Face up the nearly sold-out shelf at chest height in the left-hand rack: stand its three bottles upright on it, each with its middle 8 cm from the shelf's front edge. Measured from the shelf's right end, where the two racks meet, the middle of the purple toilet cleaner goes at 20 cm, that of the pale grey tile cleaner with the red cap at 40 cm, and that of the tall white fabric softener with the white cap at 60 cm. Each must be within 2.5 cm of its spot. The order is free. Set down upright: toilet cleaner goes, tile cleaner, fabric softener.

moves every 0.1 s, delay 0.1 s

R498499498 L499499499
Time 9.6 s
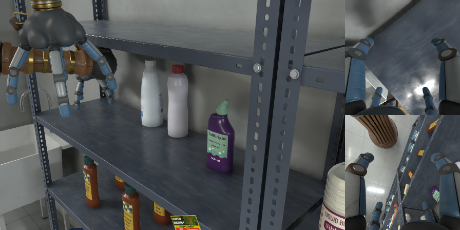C520 R439551427503599512595493530195t500390679i609500679m500609679r391500679e430505317 L404618630512599502581491441196t500610679i610500679m500390679r390500679e436556533

R501502500502502500500t500506500i494500500m500494500r506500500
R507506502505505500500t500512500i489500500m500489500r511500500
R512511503508508501500t500511500i489500500m500489500r511500500 L498498498
R517514504511511502500t500508500i489500500m500489500r511500500
R520515504512513502500t500505500i489500500m500489500r511500500
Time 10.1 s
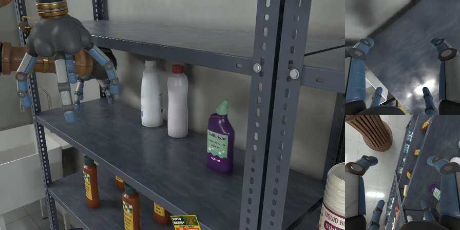C520 R445555430503597522598492518173t500404679i596500679m500596679r404500679e431512313 L404618630512599502581491441196t500610679i610500679m500390679r390500679e436556533

R520515505513513501500t500505500i491500500m500491500r509500500
R520515506513513501500t500506500i496500500m500496500r504500500e498527486
R520515506513513502500t500501500
R521515507513513502500t500504501i487500501m500487501r513500501
R521514506513513501500t500499500i499500500m500499500r501500500
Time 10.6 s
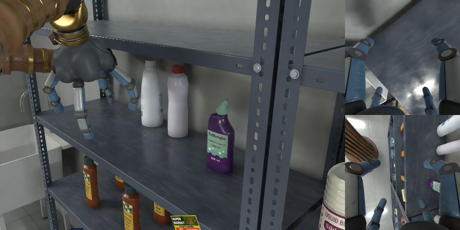C520 R458564435508590543600496491156t500410680i585500680m500585680r415500680e429527306 L404618630512599502581491441196t500610679i610500679m500390679r390500679e436556534

R521514506513512501500t500502500i499500500m500499500r501500500
R521514506513512502500t500502499i505500499m500505499r495500499e496531491
R522514506513513502500t500503499
R522513506513513502500
R521513506514513502500
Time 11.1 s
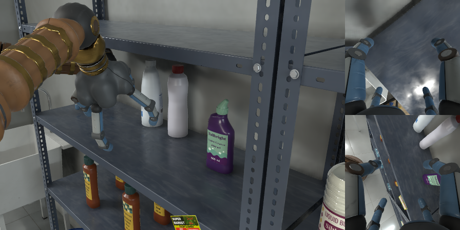C520 R471572439516578560594505468154t500413679i586500679m500586679r414500679e427544301 L404618630512599502581491441196t500610679i610500679m500390679r390500679e436556534

R521513505514513502500
R522513505514512502500e493534498
R522514506513512502500
R522514506513513502500
R522514506514513502500
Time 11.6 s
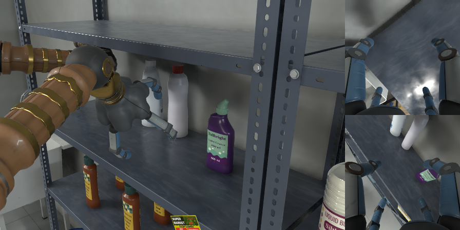C520 R484579444528563573584521449154t500413679i587500679m500587679r413500679e423563300 L404618630512599502581491441196t500610679i610500679m500390679r390500679e436556534

R522513505514512501500
R522513504514512501500e490540508
R522513504514512502500e490540511
R521513505515512502500e488542514
R521513505515512502500
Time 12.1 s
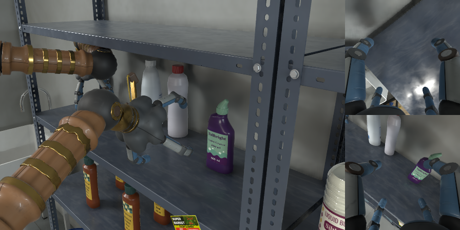C520 R498586448543544579570540440154t500413679i587500679m500587679r413500679e418585305 L404618630512599502581491441196t500610679i610500679m500390679r390500679e436556534

R521513505514511501500
R522514504515511501500
R522514504515512501500
R520514504515511501500e482542529
R519514503515511501500e482538529
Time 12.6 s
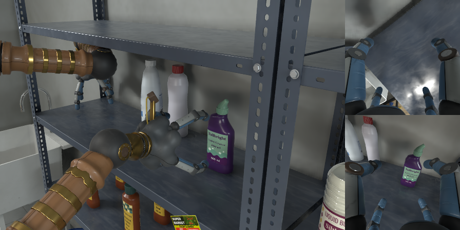C520 R511594451557524578556559441154t500413679i587500679m500587679r413500679e408608317 L404618630512599502581491441196t500610679i610500679m500390679r390500679e436556533

R517513501513510501500e483534530
R514510501511508500500
R510508500508506500500
R505506500505504500500
R503502498503503499500
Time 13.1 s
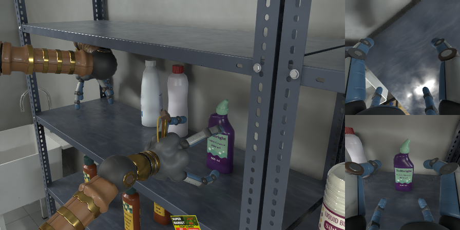C520 R519599452566512574547570447154t500413679i587500679m500587679r413500679e401621329 L404618630512599502581491441196t500610679i610500679m500390679r390500679e436556533

hold
hold
hold
hold
R498498499
R497497498
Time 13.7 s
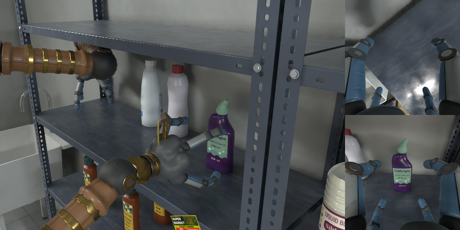C520 R519599452567510573547570447154t500413679i587500679m500587679r413500679e400622330 L404618630512599502581491441196t500610679i610500679m500390679r390500679e436556533

hold
hold
hold
R505503507
R513507516500501500500
R521508524e520491524
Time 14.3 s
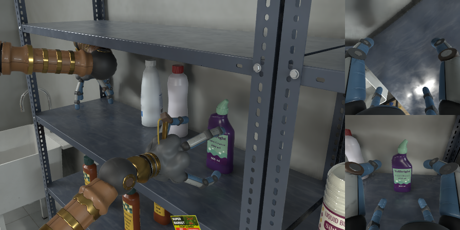C520 R521600454567510573547570446154t500413679i587500679m500587679r413500679e402621333 L404618630512599502581491441196t500610679i610500679m500390679r390500679e436556533

R526508529501501500500e525486528
R528505531e527482530
R528502531500501500500t500504500i497500500m500497500r503500500e528480532
R527499530t500506500i492500500m500492500r508500500e528477533
R526498529i495500500m500495500r505500500e526476533
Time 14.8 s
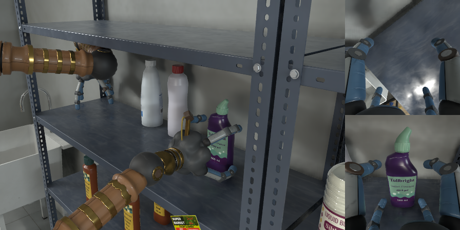C520 R537604471568511573546571446150t500416679i585500679m500585679r415500679e417612348 L404618630512599502581491441196t500610679i610500679m500390679r390500679e436556533

R521498523i495500500m500495500r505500500e521478529
R515498516i496500500m500496500r504500500e515482523
R507498507t500501500e509489514
Rt500503500e504495507
R498498498t500500501
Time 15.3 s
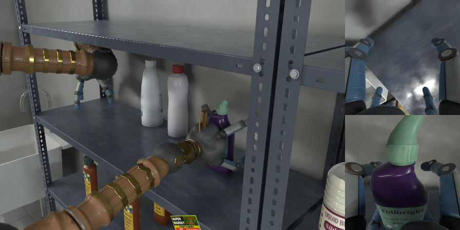C520 R547604481568511572546570446139t500420679i578500679m500578679r422500679e423605357 L404618630512599502581491441196t500610679i610500679m500390679r390500679e436556533

Rt500504500i493500500m500493500r507500500
Rt500501500i498500500m500498500r502500500
Rt500507500i494500500m500494500r506500500
Rt500511500i490500500m500490500r510500500
Rt500512500i488500500m500488500r512500500
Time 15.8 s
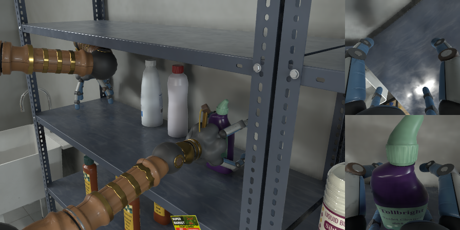C520 R547603481568510572546570446127t500425679i572500679m500572679r428500679e423605357 L404618630512599502581491441196t500610679i610500679m500390679r390500679e436556533

Rt500511500i489500500m500489500r511500500
Rt500505500i495500500m500495500r505500500
Rt500505500i496500500m500496500r504500500
Rt500504499i494500499m500494499r506500499
Rt500510498i485500497m500485497r515500497
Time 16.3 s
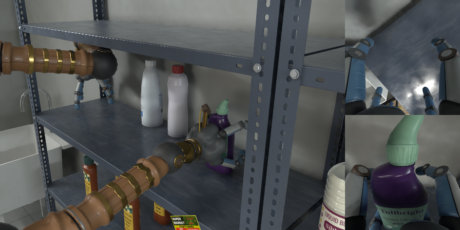C520 R546603481568510572546570446101t500439679i560500679m500560679r440500679e423605357 L404618630512599502581491441196t500610679i610500679m500390679r390500679e436556533

Rt500504500i497500500m500497500r503500500
Rt500503501i497500501m500497501r503500501
Rt500503501i498500501m500498501r502500501
Rt500504500
Rt500505500i496500500m500496500r504500500
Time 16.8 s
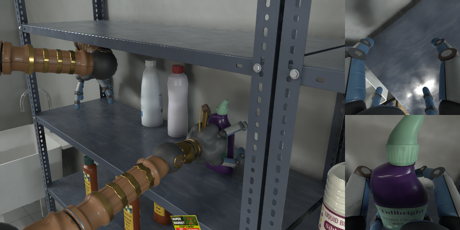C520 R547603481568510572546570446084t500447679i551500679m500551679r449500679e423605357 L404618630512599502581491441196t500610679i610500679m500390679r390500679e436556533

Rt500505500i496500500m500496500r504500500
Rt500505500i496500500m500496500r504500500
Rt500505500i496500500m500496500r504500500
Rt500505500i496500500m500496500r499500500
Rt500505500i496500500m500496500
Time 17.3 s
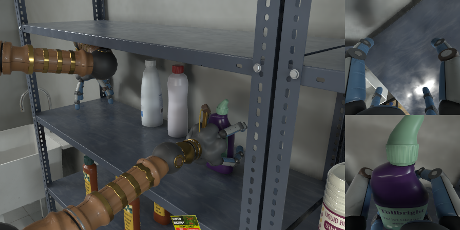C520 R546603481568510572546570446071t500455679i545500678m500545678r454500679e422605357 L404618630512599502581491441196t500610679i610500679m500390679r390500679e436556533

Rt500505500i496500500m500496500
Rt500505500i496500500m500501500
Rt500505500i496500500
Rt500499500i496500500
Ri496500500
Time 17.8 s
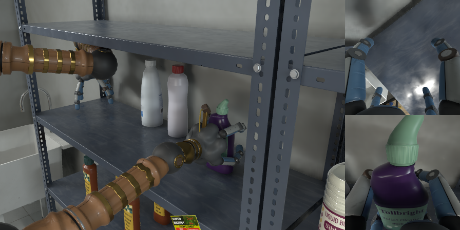C520 R546603481568510572546570446062t500462679i539500678m500544679r452500679e423605357 L404618630512599502581491441196t500610679i610500679m500390679r390500679e436556533

Ri496500500
Ri496500500
Ri496500500
Ri496500500
Ri496500500
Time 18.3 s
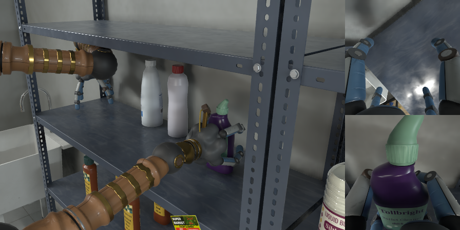C520 R547603481568510572546570446066t500459679i533500679m500544679r452500679e423605357 L404618630512599502581491441196t500610679i610500679m500390679r390500679e436556533

Ri496500500
Ri496500500
Ri496500500
Ri495500500
Ri495500500
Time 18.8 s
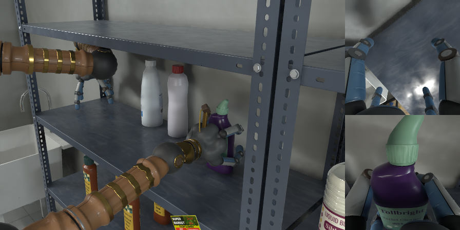C520 R547603481568510572546570446066t500459679i526500679m500544679r452500679e423605357 L404618630512599502581491441196t500610679i610500679m500390679r390500679e436556533

Rt500501500i499500500m500499500r501500500
Rt500507497i491500495m500490497r510500497
Rt500513495i484500491m500482494r518500494
Rt500514494i480500489m500480492r521500493
R498496499i485499492m499486494r515501495
R498492498t500505498i489498495m497490497r511503497
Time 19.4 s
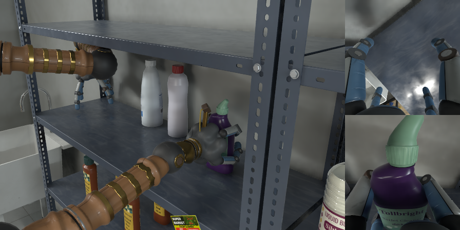C520 R547603481568511572546570446042t500470674i517502673m502532674r463498675e423605357 L404618630512599502581491441196t500610679i610500679m500390679r390500679e436556533

R498486498i491497496m497492498
R498482498t500503500i492496497r510504497e506492501
R497488499t500502500r510505497e506492502
R497493499i498499500m496491497e505493502
Ri499499500e505494502
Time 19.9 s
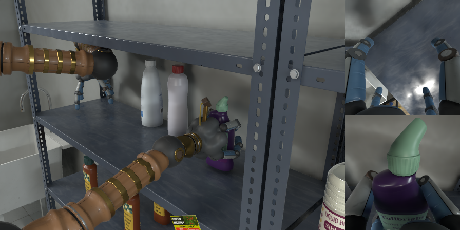C520 R546598481568510572547570446039t500473674i512499671m502532674r465498674e423604357 L404618630512599502581491441196t500610679i610500679m500390679r390500679e436556533

Rm495491497
R498497497499500501500r510505497
R496495489499501501500
R494494480499502501500
R491496470499502500500m494491497
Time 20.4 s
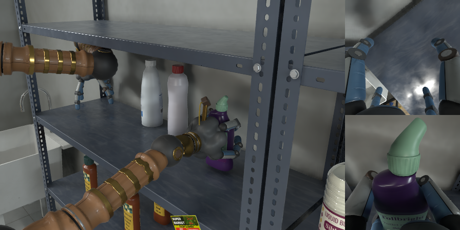C520 R546597477570511571545571445039t500473674i513499672m502531674r465498674e421607354 L405618630512599502581491441196t500610679i610500679m500390679r390500679e436556533

R488497462500503500500e487512478
R487498458500504501500i499499500r510506497e483515479
R487498458499505501500m494490496e482516482
R487498459499506500500e480517485
R487499460500506500500m494491497e478518488
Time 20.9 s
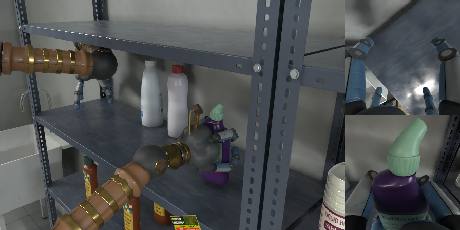C520 R540597454576510565540570441039t500473674i513499673m502531673r465498674e409618343 L404618630512599502581491441196t500610679i610500679m500390679r390500679e436556533

R487501462500506501500e478518490
R488503464499506501500m493492497e479517493
R491505472499505501500m493491497e483512496
R494506481500504501500r510507496e489507499
R496506491i499499500e495504500
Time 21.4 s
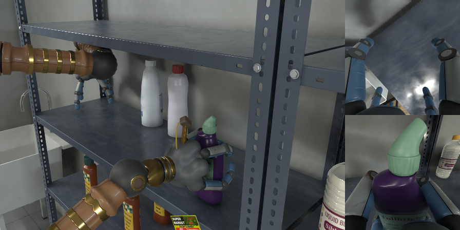C520 R535599437582511557534570438039t500473674i513499673m501531673r465499674e397627339 L404618630512599502581491441196t500610679i610500679m500390679r390500679e436556533

R498506497500501500500m496493498r508504498e500501501
R499503499i499500500m498498499r502502500e502499501
R498502498t500499500i500500499m500501500r499500501e503497500
Rt500498500i501500499m499501500r499500500e503498500
R499501498t500498500i502500500m498501500r498501500
